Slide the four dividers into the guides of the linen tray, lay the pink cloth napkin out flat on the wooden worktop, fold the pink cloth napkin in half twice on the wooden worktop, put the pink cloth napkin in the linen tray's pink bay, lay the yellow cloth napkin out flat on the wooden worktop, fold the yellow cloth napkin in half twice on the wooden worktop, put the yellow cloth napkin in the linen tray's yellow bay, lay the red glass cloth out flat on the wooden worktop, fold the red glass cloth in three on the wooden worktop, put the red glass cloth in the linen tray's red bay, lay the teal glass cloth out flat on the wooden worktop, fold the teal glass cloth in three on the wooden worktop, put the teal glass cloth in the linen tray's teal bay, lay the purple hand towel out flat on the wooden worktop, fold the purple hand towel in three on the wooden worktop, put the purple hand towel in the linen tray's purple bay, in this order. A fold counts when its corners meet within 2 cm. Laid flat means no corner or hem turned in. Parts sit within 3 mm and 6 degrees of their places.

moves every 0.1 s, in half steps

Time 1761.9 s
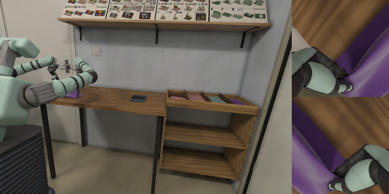C515 R357563548493583444510556582002t512527606i517542605m503541605e404532497 L299563557491583445486445418002t513471606i519457606m503456605e241537522

R501508506496500500500 L503506506494500503500
R501514512492500501500 L503512512492500503500
R504516514490500501500 L504514514490500501500
R504518516490500501500 L504516514490500501500
R504520516492500501500 L504516514490500501500
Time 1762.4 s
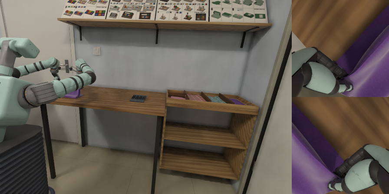C515 R358567552492578438509562577002t512527606i517542605m503541605e399534500 L300567561489578439487438423002t513471606i519457606m503457605e246539523

R504520514494502501500 L504516516494500501500
R503518512496500500500 L504516516496500502500
R503516512496500500500 L502516514
R501516512 L499516512498500500500
R499514508498500498500 L501514510
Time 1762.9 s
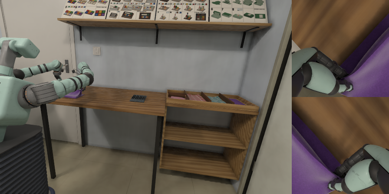C515 R359573557491575434509566574002t512527606i517542605m503541605e394538502 L301572565488575435488434426002t513471606i519457606m503457605e253541524

R500508504 L501510508498500500500
R500502502500500500500 L500504502
L500498498
R500496496
hold
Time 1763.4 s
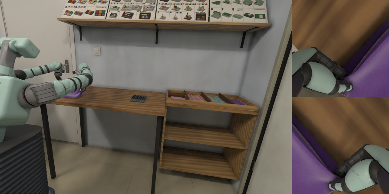C515 R359575558491574434510567574002t512527606i517542605m503541605e393538503 L302574567488574434488433427002t513471606i519457606m503457605e256542524

hold
hold
R500500498 L498500498
R500504498 L498502498
R500508500 L500506500
R500508502 L500510500502500500500
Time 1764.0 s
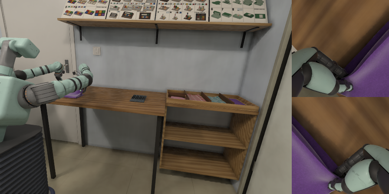C515 R359577559491574434510567574002t512527606i517542605m503541605e392539503 L302576568488574434488433427002t513471606i519457606m503457605e256543524

R500508500 L498510500
R500506500 L498506500
hold
hold
L497496494
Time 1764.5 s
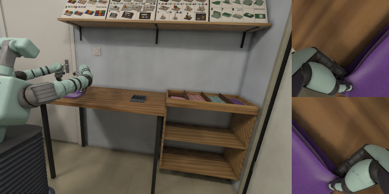C515 R359578559491574434510567574002t512527606i517542605m503541605e392540503 L302578569488575435488433426002t513471606i519457606m503457605e256544524

hold
hold
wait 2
R497496494
hold
hold
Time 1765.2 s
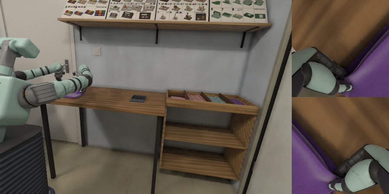C515 R359578559491574434510567574002t512527606i517542605m503541605e392540503 L301578568488575435488434426002t513471606i519457606m503457605e256544524

hold
L500496498
R500498498 L500496498500500498500
R500496500 L500496498
R498496502500498500500 L500496500
R498496502 L500494500
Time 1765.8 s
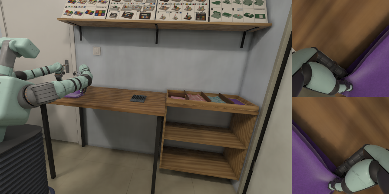C515 R359578560492574434509567574002t512527606i517542605m503541605e391540504 L302578569489575434488433426002t513471606i519457606m503457605e257544524

R500496500 L500494500
hold
hold
hold
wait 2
L497496494
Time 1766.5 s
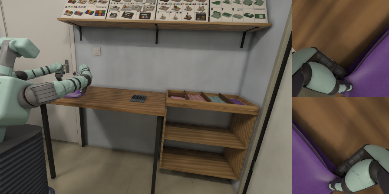C515 R359578560492574434509567574002t512527606i517542605m503541605e390540504 L302577570489575434488433426002t513471606i519457606m503457605e258544524

hold
hold
hold
R502496496502500500500 L500496496502500500500t501480493
R502494496506502501500t502518495i500492497m501498499 L500498496506500499500t501484494i498508496m500504498
R502492496508502501500t502507498i501502500m501505500 L500498496508500499500t500494497i499499499m500497499
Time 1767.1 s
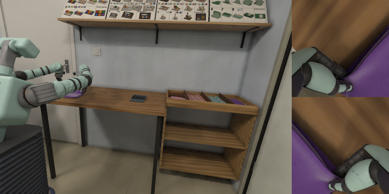C515 R359578560491576435509565575002t512527606i517542605m503541605e392540503 L302578570489576436488435425002t513471606i518457606m503457605e256544524

R500494498508500499500t501507498i501504500m500504500 L498496496508500499500t500495499m500498500
R500496498508500499500t501500499i500509500m500509500 L498496498508498497500t500502499i500493499m500493500
R500496496508500499500t501506498i500506499m500503500 L498496496508500497500t500500499i500497499m500496500
R500496496506500499500t501500498i500510497m500506500e498512500 L500496496508500499500t500505499i500492499m500492500e500514500
R500496498506500499500t501501499i500506498m500501500 L500496496506500499500t500502499i500497500m500497500
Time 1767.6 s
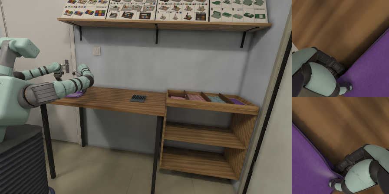C515 R359577561492580441510560579007t512530605i518549605m503549605e395541502 L302578570490580441487441421008t513471605i518450605m503450605e253546524

R500498498508500499500t501494499i500509498m500505500 L500496496506500499500t500504500i500496500m500496500
R500496496508500499500t500494500i500503501 L500496498508500499500t500503500
R500496498508500499500i500500502 L500496498508500497500
R500496498508500499500i500499502m500502500 L500496498508500497500t500502500i500499500m500498500
R500496498508500499500t500499501 L500494498508500499500
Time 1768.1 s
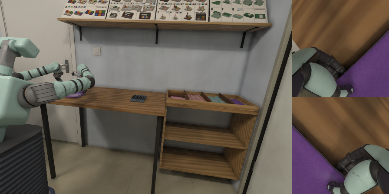C515 R359578561493585447510553584019t513524604i518556605m503555605e398542501 L302578570492585447486447416018t513476604i518445605m503445605e250548524

R500496498506500499500t500498501m500502500 L498494498508500499500t500502500i500498500
R502496496506500499500 L500496496508500499500
R500496496508500499500i500501500 L500496498508500499500t500502500m500499500
R500496498508500499500t500499500m500501500 L500496498506500499500
R500494498508500499500 L500498498506500499500
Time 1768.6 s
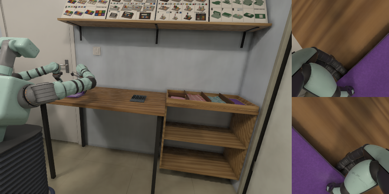C515 R359578561494588453511548587022t513522605i518557606m503557605e400543500 L302577571492588454486453413022t513478604i518443605m503444605e247549524

hold
L498496496
hold
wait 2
L500496498
R500496498502500500500t500499500i500501500m500501500 L500496500502500498500t500501500i500499500m500498500
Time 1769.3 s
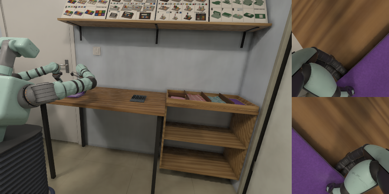C515 R359577561494589455511546588023t513521605i518557606m503557605e401543500 L302577571492589455486454412022t513478604i518443605m503443605e247549524

R500496502504500500500 L500494502506500497500
R503494506508500499500t500497500i500503500m500503500 L498492504510500499500t500503500i500497500m500497500
R503492508512500497500 L499488506512500499500
R501486506516500496500t500496500i500504500m500503500 L501484506516500498500t500504500i500496500m500497500
R500480504522500497500 L500480504522500497500
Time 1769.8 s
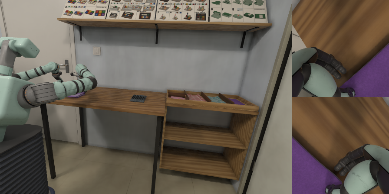C515 R360577564495592461512539591028t512519605i518560606m503560605e402543499 L302576573494592462485462409028t512481604i518440605m503440605e245550523

R500474502526500497500t500497500i500503500m500503500 L500474500526500495500t500503500i500497500m500497500
R500470498526500497500 L500470498526500495500
R499468494526500497500t500497500i500502500m500503500 L500468496526500495500t500503500i500497500m500497500
R501466492528500497500 L497468492526500495500
R499466490528500497500t500497500i500502500m500502500 L499470488526500497500t500503500i500498500m500498500
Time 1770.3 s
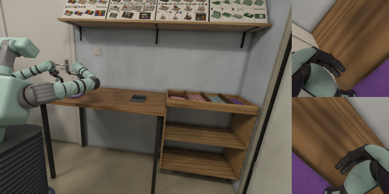C515 R360569564499599487513513598037t512515605i518564606m503564605e409543495 L302569574498599488484488402037t512485604i518436605m503436605e238550522

R498466486526500497500 L498468486526500497500
R498468484526500497500t500498500i500503500m500502500 L498466486526500495500t501503500i500498500m500498500
R498468486526500497500 L498468486528500495500
R497472488524500497500t501498500m500502500 L498472486524500495500i500498500m500498500
R499476488518500498500 L497476488518500498500
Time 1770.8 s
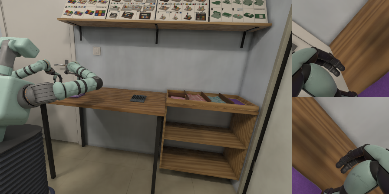C515 R360561562502599513513487598042t512512605i518567606m503567605e414542491 L302561572502599513484513402042t513488604i518433605m503433605e232550521

R499484492510500499500 L499482492510500499500
R500492496
R500496498
hold
hold
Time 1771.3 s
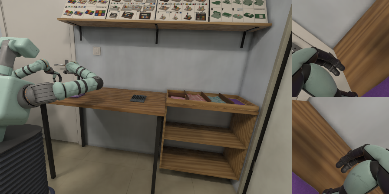C515 R360559562502599517513483598044t513511605i518567606m503567605e415541491 L302559571503598517484517403043t513489604i518433605m503433605e231550520

hold
hold
L500496500
hold
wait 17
R499502494494500501500 L497504494496500500500
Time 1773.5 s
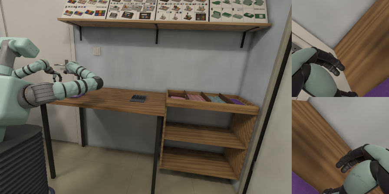C515 R360559562502599516513484598044t513511605i518567606m503567605e415541491 L302559571503599517484517403043t513489604i518433605m503433605e231550521

R499510490488500501500t500502500i500499500m500499500 L495510491488500501500t500499500
R501514490482500502500 L495514489480498504500t500495500i499503500m500501500
R501516492476502503500t500502500i500498500m500498500 L497518488474498505500t500498500i500502500m500502500
R501520490472502505500t500504500i500497500 L497520488472500503500t500497500i500502500e517504504
R501522488472500505500t500502500m500498500 L494522487472500503500t500493500i500504500m500503500
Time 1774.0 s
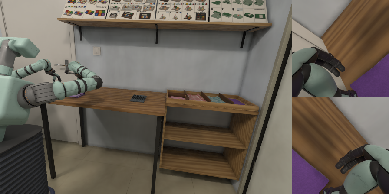C515 R360565559499600495514505599038t513514605i518565606m503566605e414541492 L300565568500600495484495401038t513485604i518435605m503434605e233549521

R501524490472500503500t500503500i500497500 L496522486472498505500t499500500i500501500m501500500
R501524492474502503500t500508499i500494499m500496499 L497520488474498505500t500496500i500503500m500502500
R499520492480502502500t499500500i500499500m500498500 L497518490480500504500t500502500i500500501
R499518494488500501500i500501500 L497518490488500501500
R500516496494500501500 L499516492494500501500i500499500
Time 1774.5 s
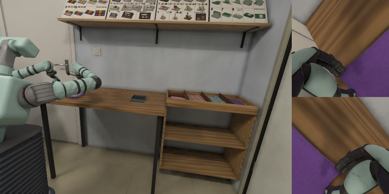C515 R360571557497597477514523596033t513517605i518562605m503563605e411541494 L300571566496597478486477404034t513483604i518437606m503436605e235549521

R500514496 L499516494
R500514498i500501500 L500516496
R500512498 L500512498
R500510498 L500510498
R500508498 L500508498
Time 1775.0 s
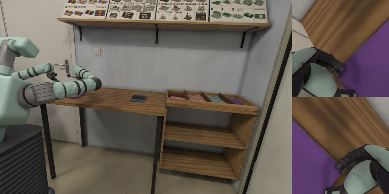C515 R360576557497597476514524596035t512515605i518563605m503563605e411543494 L300576565496597477486476404035t513484604i518436605m503437605e234551521

hold
Rm500501500
L500498498
hold
hold
R500500498 L500498496
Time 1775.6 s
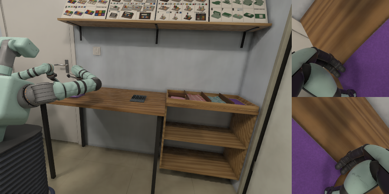C515 R360576557497597476514524596035t512515605i518563605m503563605e412544494 L300577565496597477486476404035t513484604i518436605m503437605e234552521

R500502498 L500500496
L500502498
R500502496 L500504498
Rm501501500 L500504498
R500502498i500502500 L500504498
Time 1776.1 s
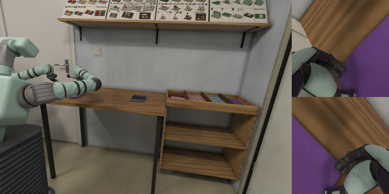C515 R360577556497597477514524596035t512515605i518562605m503563605e412544493 L300578565496597477486477404035t513484604i518436605m503437605e234553521

Li500501500
L500502498
R502504498 Lm501500500
Rm499502501 L500502498
Ri499504501 L500504498
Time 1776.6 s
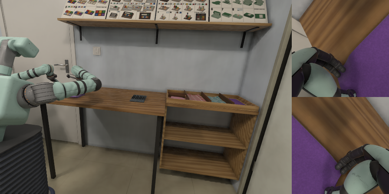C515 R360577556496597477514523596035t512515605i518562605m504563605e412544493 L300578565496597477486477404034t513484604i518437605m504437605e234553521

Lm500499501
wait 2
L500504498i499500501
Ri501504501
Ri501505500 Lm500498501
hold
Li500499500
R500500500 L500500498
R500496500500500500500 L500496496
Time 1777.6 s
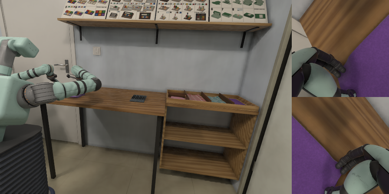C515 R360577557496597477514523596037t512515605i518565605m503564605e411544494 L300578565496597477486477404034t513484604i518437606m504437605e234553521

R502490498 L500490496500498500500
R502482496502500498500 L502484496502498500500i500499499m500498500
R500476496506500497500i499500500 L501478494506500499500m500498500
R500472496510500499500i500498500m500499500 L499470494510500499500m500499500
R497470494516500498500i500497500 L501464494516500498500m500501499
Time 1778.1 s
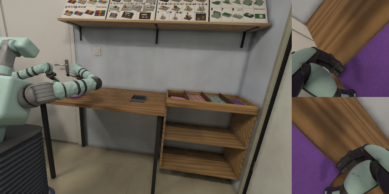C515 R360572557498598483514517597037t512515605i518566605m503564606e412542493 L300573565497599483486483402036t513484604i518436605m504435606e233551521

R497468492524500497500i500497500 L503462492524500495500
R499468492524500497500 L503466492524500495500m500501500
R497472494520500498500 L501470494520500498500
R498482496512500499500 L502478498512500499500
hold
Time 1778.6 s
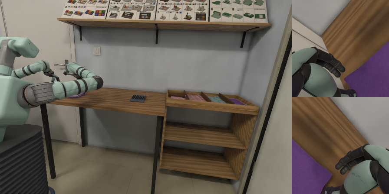C515 R360566556500600500514500599036t512515605i518563605m503564606e415540490 L301566564500600500486500401035t513484604i518436605m504437605e230549520

hold
hold
hold
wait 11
R506498497502494500500 L492498499504506498500
R514498496506488501500 L484498500508512497500
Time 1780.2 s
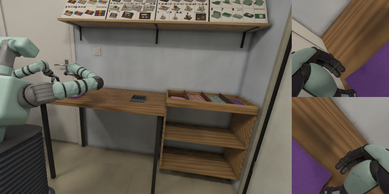C515 R361566556500600501511499599036t512515605i518563605m503564606e416541490 L300566565501600502483502402035t513484604i518436605m504437605e229550520

R519496494512480501500 L478498501509520495500
R523498491514474502500 L474498501513526492500
R525500491514472502500 L472498501515528494500e461548478
R527498493514472502500 L470498502515528494500
R528500495515472504500 L470500502513528492500
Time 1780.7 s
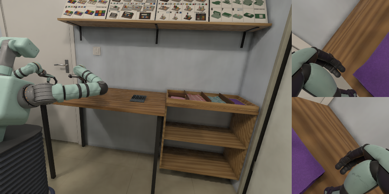C515 R367566555496599514486486598036t512515605i518563605m503564606e426547481 L293566566509599514459516410035t513484604i518436605m504437605e219559514

R527500493515472504500 L470502502513528492500
R527500493514472502500 L470500502515528492500
R525500493514474502500 L470498502515528492500
R525500493514474502500 L470500502515528492500
R524500495514472502500 L474504501515528492500
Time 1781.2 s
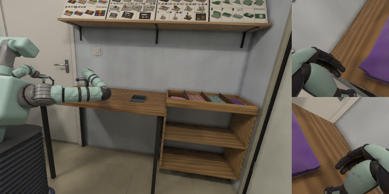C515 R373567554490596524465473590036t512515605i518563605m503564606e434553469 L286567567520595523441530425035t513484604i518436605m504437605e208568506

R520504496513470505500 L476506503511528491500
R518508496509472507500 L480510504509528489500
R516512498507472507500 L486514502509528489500
R512512499507470507500 L488516501507528489500
R512512499507470507500 L486516502507530487500
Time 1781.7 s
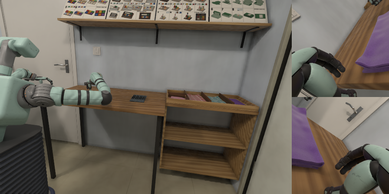C515 R378570554475593528442462572036t512515605i518563605m503564606e436559464 L281571568537590523426544449035t513484604i518436605m504437605e205577500

R512512499509472507500 L486518500507530487500
R510514499509472507500 L488518499507528487500
R512514499507470505500 L488516501508528487500
R510512497507470507500 L488516501509530489500
R510510497507472507500 L490514499507528489500
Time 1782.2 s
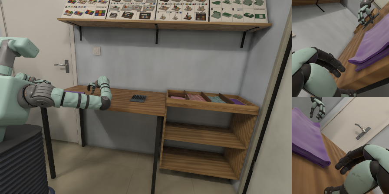C515 R381574554461588526428453550036t512515605i518563605m503564606e434568465 L278576568554583516421556474035t513484604i518436605m504437605e209585498

R508508497507476505500 L492510499505522489500
R506506497504484503500 L494508501503516494500
R504502498502492502500 L496504498502510498500
hold
hold
hold
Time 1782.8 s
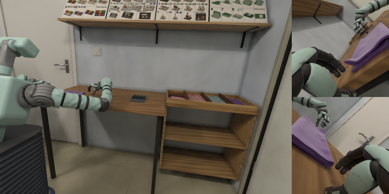C515 R382575553456586524424450541036t512515605i518563605m503564606e432572467 L277578568559580512422560484035t513484604i518436605m504437605e212586499

R496494497498506498500 L504492498500492502500
R491490493496514497500 L508486497498484504500
R489484491493522493500 L510482497497478504500
R487482492493528493500 L509478495497472504500
R485482492493530493500 L511478495497470506500e489494495
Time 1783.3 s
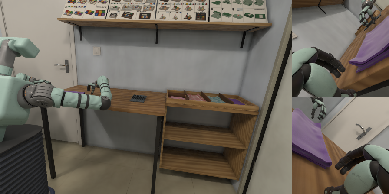C515 R380573553464589526429455555036t512515605i518563605m503564606e435567464 L279575568554582519423557470035t513484604i518436605m504437605e208585497

R485482492493530493500 L511480495497470508500
R485482494493530493500 L514478496497470506500
R485482492493530493500 L514476496497470506500
R483480492493530493500 L513478494497470506500
R481480492491530493500 L513478494499470506500
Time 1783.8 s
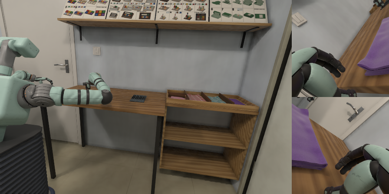C515 R376569551479593528446465576036t512515605i518563605m503564606e438556462 L282570568540587530432550447035t513484604i518436605m504437605e205580498

R481484490491530493500 L515482494499470506500
R478486488491528493500 L517486494498470504500
R472488487487528495500 L521490493500470502500
R466490488486530498500i500501500 L523494493502470500500t500501501i500500501m500499500
R464492486486528498500 L523496493504470500500
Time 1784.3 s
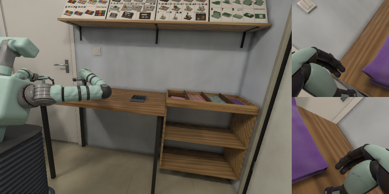C515 R370567548491597522468476592036t512515605i518563605m503564606e434549469 L287567568527588540448548429036t513485604i518436605m504436605e208577502

R464492484486528498500t500499500m500501500 L526496495504470500500t500501500
R464492482486528498500 L528498495504470500500
R464494482486528498500i500501500 L527498493504470500500i500499500
R464494482486528498500 L528498495504470498500
R464492484486530498500t500499500m500501500 L528498497502472498500t500501500m500499500
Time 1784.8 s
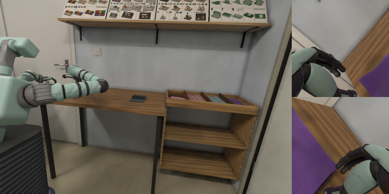C515 R360566544497599510493490599038t512514605i518565605m503565606e426543480 L294567567515586549471551419037t513486604i518436606m504436605e219580508

R466492486484530498500 L526500495502472500500
R468494486486526498500 L521502493504472502500
R476494487488518499500 L515504494504480502500
R485494490490510499500 L510506497502488500500
R489496493492504501500 L506512497
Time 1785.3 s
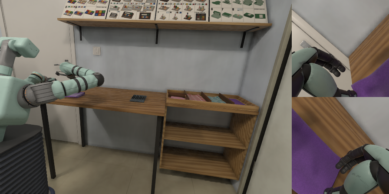C515 R353565541500600498514502599039t512514605i518565605m503565606e417534488 L299569567505585553489553416038t513486604i518435606m504435605e232585511

R493498495494502501500 L502516498
R498498496494500501500 L500516498
R500498496492500501500 L500514498
R500498496494500501500 L500512498
R500496496 L500510498
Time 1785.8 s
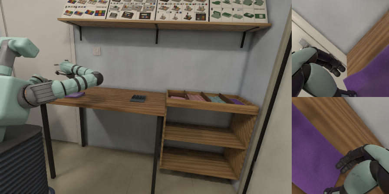C515 R352566540499600492515508599039t512514605i518565605m503565606e416533489 L299574567505585553489553416038t513486604i518435606m504435605e231587510

hold
L500498496
hold
R500498498498500500500
hold
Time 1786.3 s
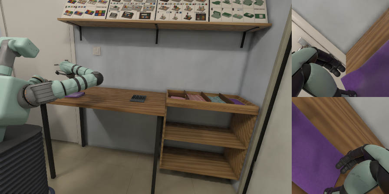C515 R352566540499600490515510598039t512514605i518565605m503565606e416533489 L299575566505585553489553416038t513486604i518435606m504435605e231587509

hold
L500498498502500500500
L500502498504500500500m500501500
L500502498504500500500
L498502498t500499500i500501500
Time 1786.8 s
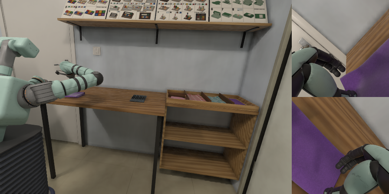C515 R352566540499600490515510598039t512514605i518565605m503565606e416533489 L299575567505584554489554417038t513486604i518435606m504435605e230588509

L498502498498500500500
L500502500494500501500
L500500500492500501500
L500498500490500501500m500501500
L500498500490500501500
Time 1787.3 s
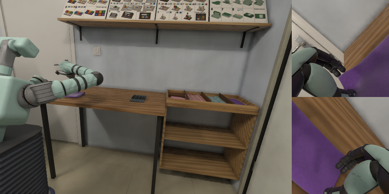C515 R352566540499600490515510598039t512514605i518565605m503565606e416533489 L299576567504587549489550414035t513484604i518436606m504436605e232588509

L500498500492500501500i500501500
L500498500492500501500
L500498500490500501500
L500500498490500499500
L500500498492502499500
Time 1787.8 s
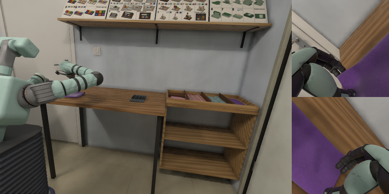C515 R352566540499600490515510598039t512514605i518565605m503565606e416533489 L299577567504591542488542410034t513483604i518437606m504437605e234587510

L500500500492502501500
L500500500490500501500t500503501
L500498500490500501500
L500500500492500501500
L500500498
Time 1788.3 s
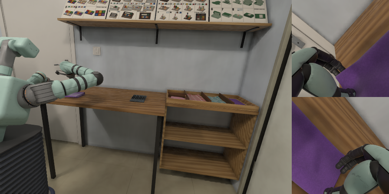C515 R352566540499600490515510598039t512514605i518565605m503565606e416533489 L299577567503594533487533407033t512483605i518437606m504437605e236586512

L500498496498500500500t500504501
Lt500505500e496494502
L500498498
hold
L500498498502500500500t500506500i500499500
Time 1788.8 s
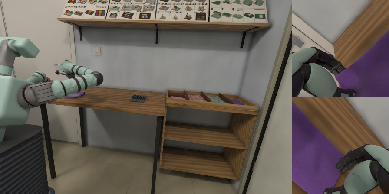C515 R352566540499600490515510598039t512514605i518565605m503565606e416533489 L299577567503595532487532406034t512483604i518437606m504437605e236585512

L500496496508500499500
L498496496512500501500t501507500i500498500m500499500
L498496496514498500500t501507500
L498496496516498498500t500507500i500498500m500498500
L500496496516500498500m500498500
